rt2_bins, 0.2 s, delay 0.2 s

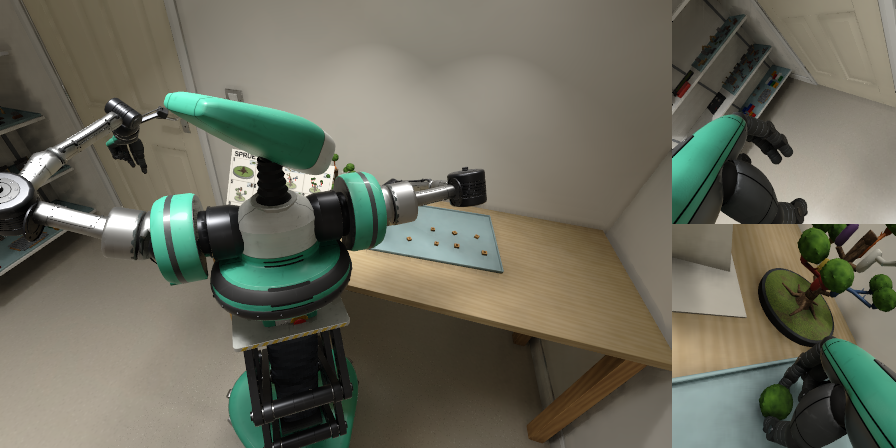R 419 -388 25, 0 0 -100, 96 28 0, 18, tips 15 23 124, 15 68 125, 7 43 68, -10 40 60, -21 40 54. L 475 368 331, 0 0 -100, -85 -53 0, 45, tips 15 -16 124, 24 -76 125, 6 -77 125, -10 -40 66, -21 -39 59. Base. Camera -538 44 835, 74 -24 -63, -28 -96 3

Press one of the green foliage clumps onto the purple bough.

0 128 129 139 128 128 128 246 128 125 129 127 131 129 128 128 127 128 128 128 128 129 127 128 128 128 128 128 128 134 128 128 128 128 128 128 128 128 128 128 128 128 128 128 128 128 128 128
